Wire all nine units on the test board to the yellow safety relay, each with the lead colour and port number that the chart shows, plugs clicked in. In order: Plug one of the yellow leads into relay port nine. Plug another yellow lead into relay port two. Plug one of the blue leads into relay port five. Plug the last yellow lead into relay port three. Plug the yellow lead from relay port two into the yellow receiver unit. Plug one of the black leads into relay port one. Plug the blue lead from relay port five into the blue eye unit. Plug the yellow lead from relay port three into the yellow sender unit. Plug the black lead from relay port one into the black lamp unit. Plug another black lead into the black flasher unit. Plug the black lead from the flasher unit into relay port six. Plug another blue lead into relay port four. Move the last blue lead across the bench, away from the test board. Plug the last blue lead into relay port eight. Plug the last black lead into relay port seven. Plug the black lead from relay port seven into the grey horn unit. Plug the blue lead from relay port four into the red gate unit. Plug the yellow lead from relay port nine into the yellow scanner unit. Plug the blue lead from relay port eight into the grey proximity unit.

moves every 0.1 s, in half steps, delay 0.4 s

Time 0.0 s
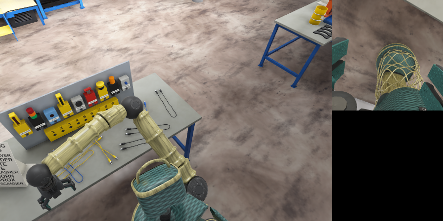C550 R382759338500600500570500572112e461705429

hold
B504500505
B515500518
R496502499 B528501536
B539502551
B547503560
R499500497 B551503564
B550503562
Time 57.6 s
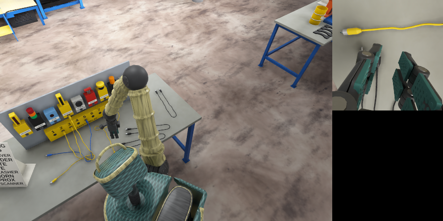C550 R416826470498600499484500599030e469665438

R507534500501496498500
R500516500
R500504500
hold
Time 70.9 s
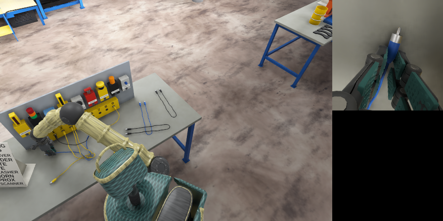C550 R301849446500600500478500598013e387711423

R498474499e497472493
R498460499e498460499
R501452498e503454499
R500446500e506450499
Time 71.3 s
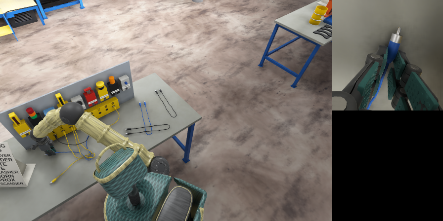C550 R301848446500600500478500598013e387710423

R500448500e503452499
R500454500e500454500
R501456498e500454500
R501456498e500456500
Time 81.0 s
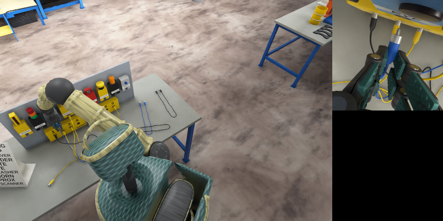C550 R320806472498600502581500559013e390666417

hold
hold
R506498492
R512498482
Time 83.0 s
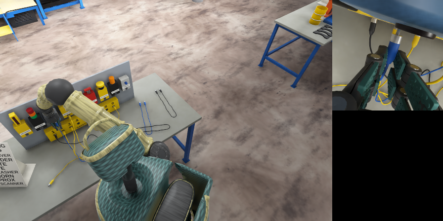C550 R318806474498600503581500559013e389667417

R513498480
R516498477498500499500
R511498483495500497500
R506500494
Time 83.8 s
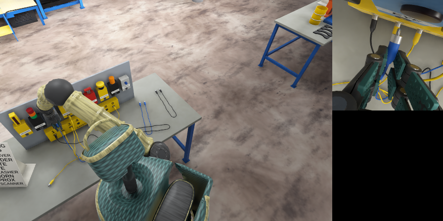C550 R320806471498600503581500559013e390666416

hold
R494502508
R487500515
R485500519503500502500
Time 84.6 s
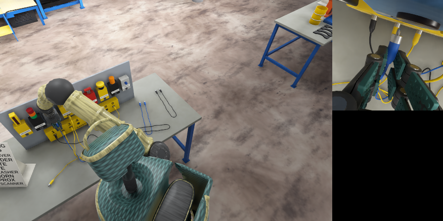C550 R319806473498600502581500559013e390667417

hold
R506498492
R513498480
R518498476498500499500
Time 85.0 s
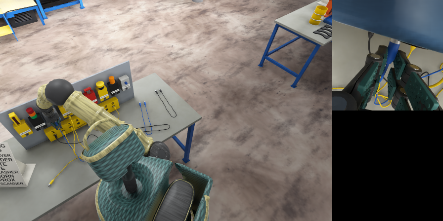C550 R317806475497600504581500559013e389668418

R514498483497500498500
R506500494497500498500
hold
hold
hold
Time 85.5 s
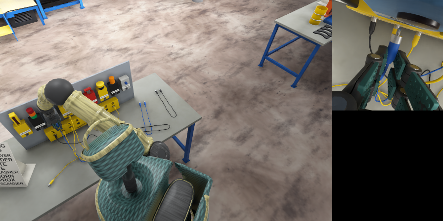C550 R320806472497600504581500559013e390666416

hold
hold
R492500509
R484500516500502500500
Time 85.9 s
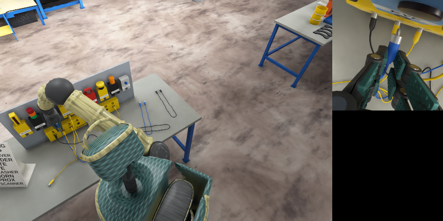C550 R320806471498600502581500559013e390666416

R483498518503502502500
R487498515505500503500
R494498508505500503500
hold
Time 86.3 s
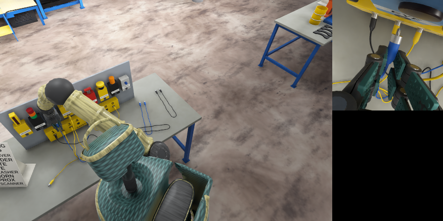C550 R320806472498600502581500559013e390666417

hold
R504496491
R513496480
R516498477498500499500
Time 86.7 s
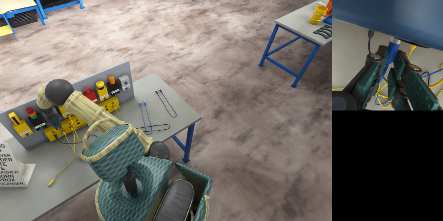C550 R317806475497600504581500558013e389668417

R511498483495500497500
R506500494
hold
hold
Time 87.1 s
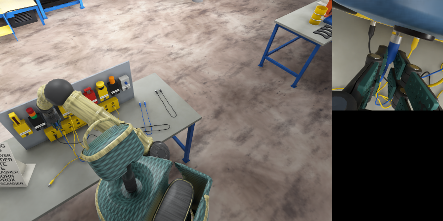C550 R318807473496600505581500558013e390666416

hold
hold
hold
R492502509
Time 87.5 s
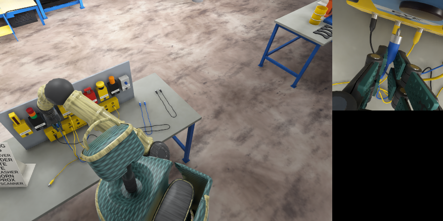C550 R320807471498600503581500558013e390666416

R486502517
R485500519502500501500
R487498515505500503500
R493498510
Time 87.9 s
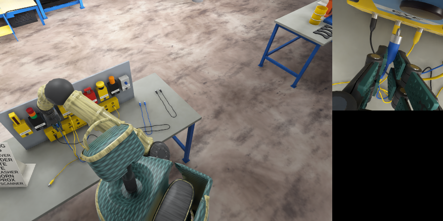C550 R320806471498600503581500558013e390666416

hold
hold
R506498492
R512498482
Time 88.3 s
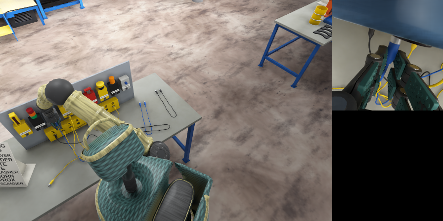C550 R317807475497600504581500558013e389668417

R517498478498500499500
R514498483495500497500
R507500493
hold
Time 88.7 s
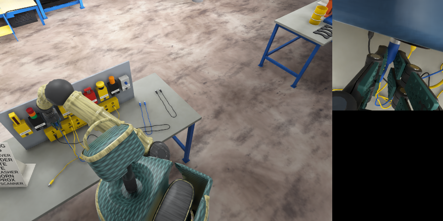C550 R317807475497600505581500558013e389668417

hold
hold
hold
hold
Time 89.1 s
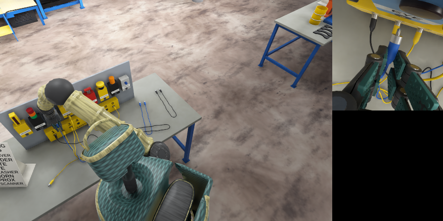C550 R320807471498600503581500558013e390666416

R492500509
R483498518501502498500
R482498519504502501500
R486500517505500503500
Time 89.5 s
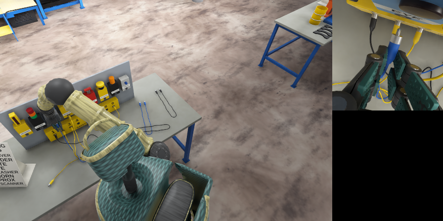C550 R320807471498600503581500558013e390666416

R489496517506500506500
R488494518506500506500
hold
R491496510505500503500
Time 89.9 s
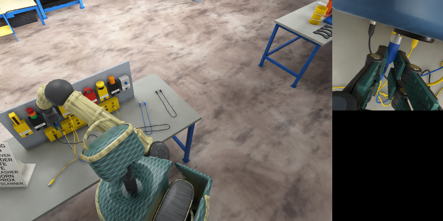C550 R317807474498600504582499557013e389668417

R494496506
R495496504
hold
R497494505
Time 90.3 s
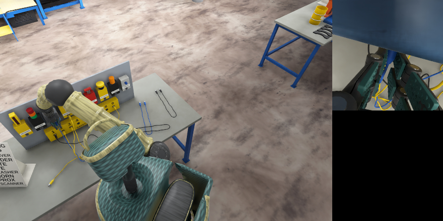C550 R316807476496600505582500558013e389669417

hold
hold
R497496505503500502517
hold
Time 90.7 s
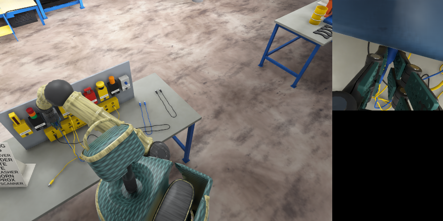C550 R316807476496600506582500558013e388668417

hold
hold
hold
hold
hold
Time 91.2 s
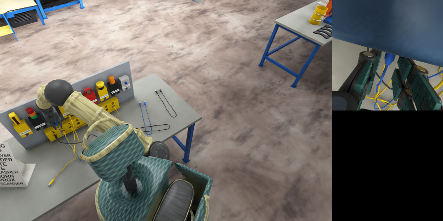C550 R316806476495600507582500558030e389668417

R509490487
R522480471500498500500
R540472452500486500500
R553472439498472499500
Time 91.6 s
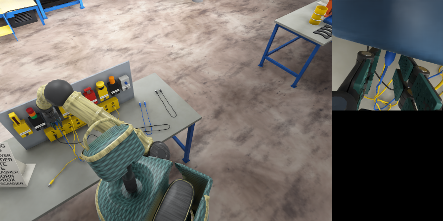C550 R316806476495600507582500558030e389668416

R565482433498462499500
R566494431498454499500
R556504431498448496500
R540512430498444496500
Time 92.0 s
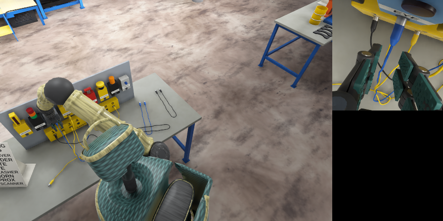C550 R322802469494600507577500563030e392662413

R525522430498444496500
R511526433498442496500e503500509
R499530437499442497500
R494532438499442497500
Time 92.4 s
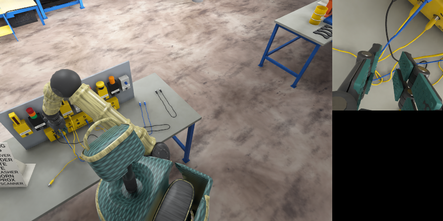C550 R334801454494600504551500586030e403651413

R487534441499442497500
R482534444499440497500
R478536444499440497500
R476538443499442497500
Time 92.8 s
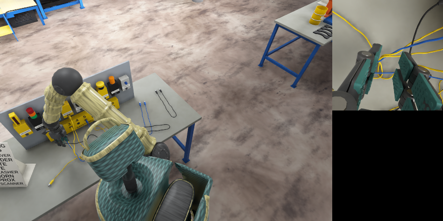C550 R336807440495600501510499600030e404650415

R473538441499444497500
R469538438501444498500
R469538436501444498500
R466540432501446498500
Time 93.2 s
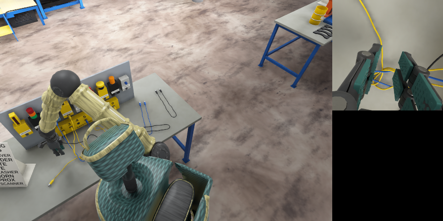C550 R333814429497600500471499596030e400656417

R466542429500448500500
R469548428500452500500
R474552442500460500500
R480554458502470501500
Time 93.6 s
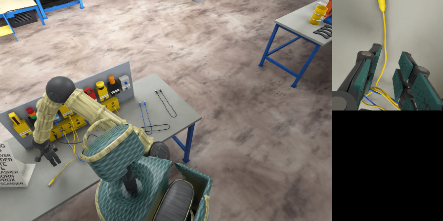C550 R325823415499600500430500571030e392664417

R491546477502484501500
R497534493500494500500
R500516500
hold
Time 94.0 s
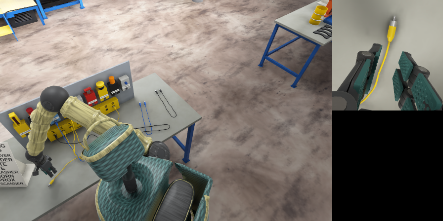C550 R319834401500600500411500545030e384674413

hold
hold
R499514497499498502500
R499530497
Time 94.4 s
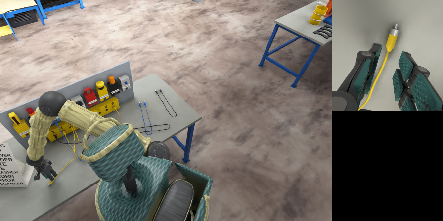C550 R318840399501600500408500540030e379680411

R499544497500498500500
R498548496500498500500
R498540496
R498526499
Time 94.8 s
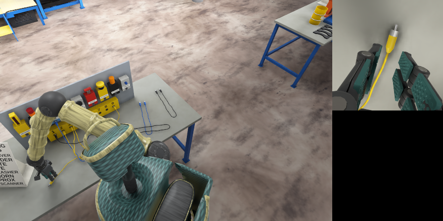C550 R318842399500600500408500539030e379680411

R500512500
hold
hold
R500502500500498500470
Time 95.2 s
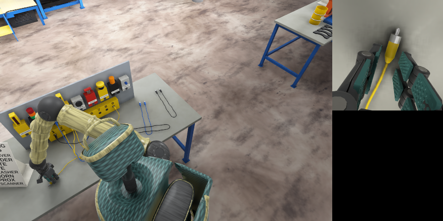C550 R318851398500600500408500539030e375688411

hold
R502502501500500500500
R500502500
hold
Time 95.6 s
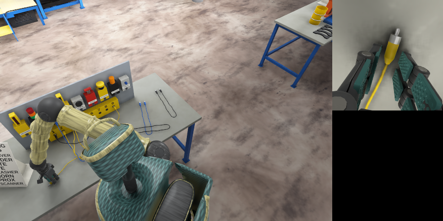C550 R318852398500600500408500538030e374689411

hold
R500492500
R500474500
R503448499500510500500
R506426499500526500500
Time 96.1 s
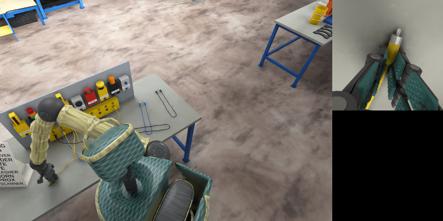C550 R318852398500600500408500538013e374689411

R501424510500540500500
R487436530500550500500
R477452545498556499500
R472460549498560499500
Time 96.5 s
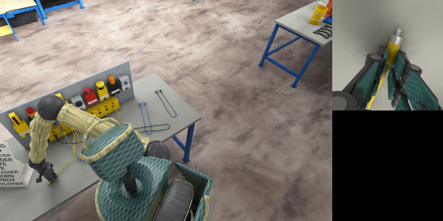C550 R318847399500600500409500541013e377684410

R473464544500562500500
R473464540502562501500
R471466536501562503500
R471468536499562502500
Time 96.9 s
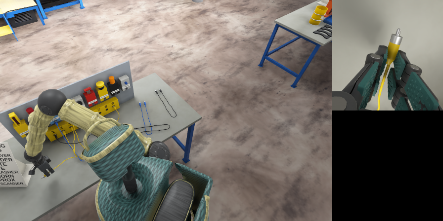C550 R317834403499600500425499566013e382674409

R470468538500562500500
R468468536500562500500
R465468534502562501500
R464468536502562501500
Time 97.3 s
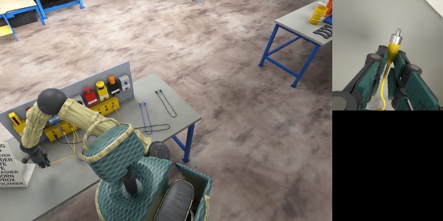C550 R310825413499600500468500595013e383672407

R462466539502562501500
R458466541502560501500e491512489
R453466545502560501500e491516506
R451468551501558503500e487522505
